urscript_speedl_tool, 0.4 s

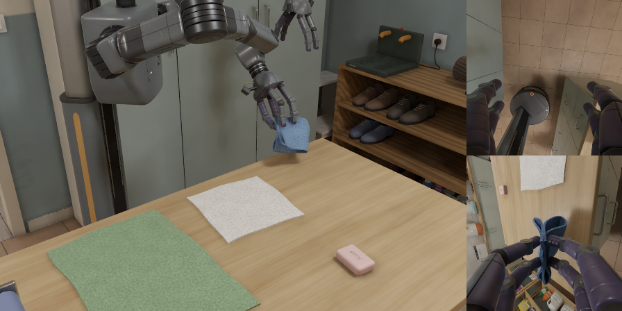R 160 630 1433, 42 69 -58, -40 72 56, 8, tips 22 -13 176, 22 14 177, -22 14 177, -22 -12 176. L 241 501 1927, 0 100 0, 66 0 -75, 151, tips 22 88 176, 22 -88 176, -22 -88 176, -22 88 176. Camera 759, 0 46 89, 100 1 0

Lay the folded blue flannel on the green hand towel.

speedl(in_tool([0.110, -0.050, 0.049, -0.01, -0.01, -0.04]), a=5) # right
rq_move(255) # right
set_thumb([0.000, 0.000, 0.000]) # right
set_index([0.000, 0.000, 0.000]) # right
set_middle([0.000, 0.000, 0.000]) # right
set_ring([0.000, 0.000, 0.000]) # right
speedl(in_tool([0.000, 0.000, 0.000, 0.00, 0.00, 0.00]), a=5) # left
rq_move(0) # left
set_thumb([0.000, 0.000, 0.000]) # left
set_index([0.000, 0.000, 0.000]) # left
set_middle([0.000, 0.000, 0.000]) # left
set_ring([0.000, 0.000, 0.000]) # left
